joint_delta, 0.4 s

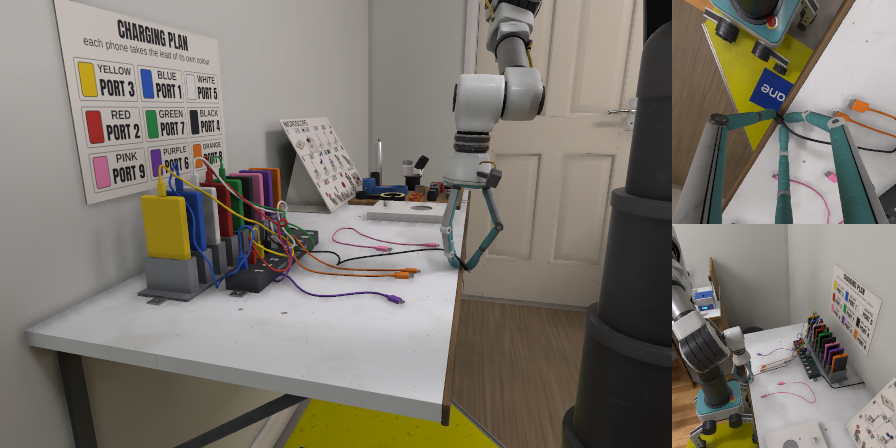R joints 49 64 -123 130 18 -60 95, 237 -239 12, 5 -1 -100, 100 0 5, 17, tips 0 -21 200, 7 4 198, -13 7 200. Torso joints 514. Base. Camera 214 562 286, 30 -92 -25, -95 -30 -2

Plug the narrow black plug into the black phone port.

R420513506491308489586487t500514496i505504502m500500500 B500500500
